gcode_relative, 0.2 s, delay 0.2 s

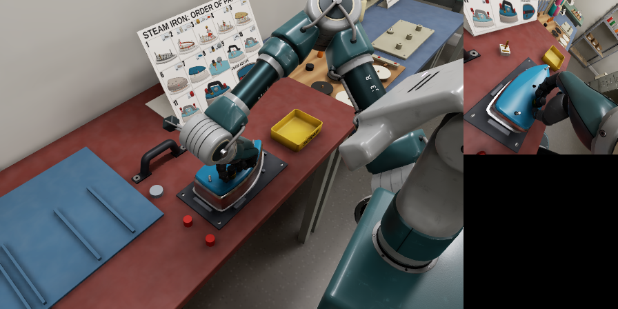R 407 -131 93, 0 0 -100, 0 -100 0, 29, tips 15 25 124, 24 68 125, 6 69 126, -10 40 65, -21 39 58. Base. Camera 113 308 707, 38 -57 -72, -83 -56 0

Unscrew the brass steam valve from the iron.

G91 G1 X0.4 Y0.1 Z0.4 A0.0 B0.0 C-8.3 S28.8
